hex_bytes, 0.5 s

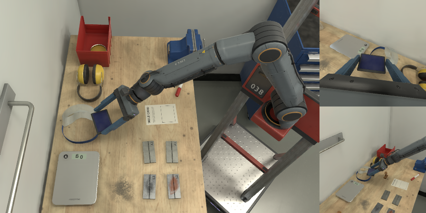R -167 1064 539, -73 62 -28, -37 -1 93, 99. Camera 1193, 6 86 50, 100 -7 0

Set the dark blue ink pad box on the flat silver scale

A81390B599EF803693537
